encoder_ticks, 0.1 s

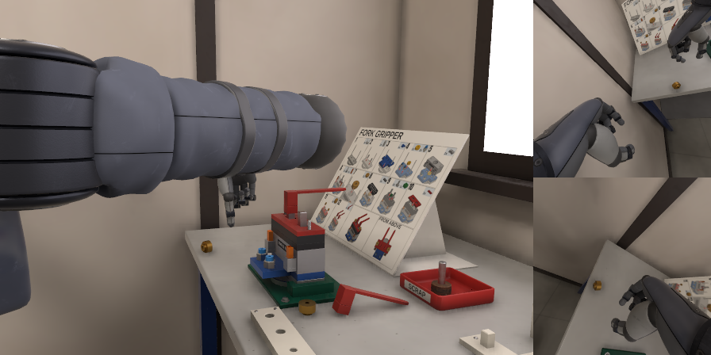R joints 87 7 -87 70 73 -66 25, 612 72 85, -9 -12 -99, 76 63 -15, 15, tips 15 26 124, 15 67 125, 6 44 74, -10 40 66, -21 39 60. L joints 46 65 -23 116 66 -88 29, 510 341 173, 0 0 -100, -100 9 0, 24, tips 15 -20 124, 15 -74 126, 6 -43 74, -10 -40 66, -22 -39 59. Torso joints 579. Base. Camera -73 -542 308, 79 60 -15, 60 -80 0
3040,2132,1064,2845,2879,1292,2329,15,15,26,124,15,67,125,6,44,74,-10,40,66,-21,39,60,2574,2793,1787,3373,2794,1044,2378,24,15,-20,124,15,-74,126,6,-43,74,-10,-40,66,-22,-39,59,579,0,0,2048

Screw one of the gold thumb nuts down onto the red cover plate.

3009,2118,1095,2799,2935,1328,2189,18,15,24,124,15,70,125,6,44,74,-10,41,65,-21,39,60,2573,2793,1787,3373,2794,1044,2378,24,15,-20,124,15,-74,126,6,-43,75,-10,-40,65,-21,-39,59,579,0,0,2048
